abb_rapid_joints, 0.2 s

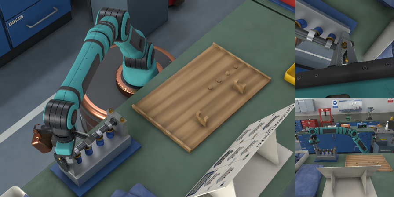R joints 78 30 53 0 96 81, 245 -859 168, 1 -1 -100, 36 -93 1, 12. Camera 888 -1550 1533, -29 57 -77, 90 43 -2
MoveAbsJ [78.0,29.8,53.1,0.4,96.5,81.1], vmax, fine, tool0;
g_MoveTo 12.5;

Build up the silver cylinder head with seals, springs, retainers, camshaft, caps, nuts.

MoveAbsJ [78.0,29.7,53.3,-0.2,96.4,81.1], vmax, fine, tool0;
g_MoveTo 26.5;
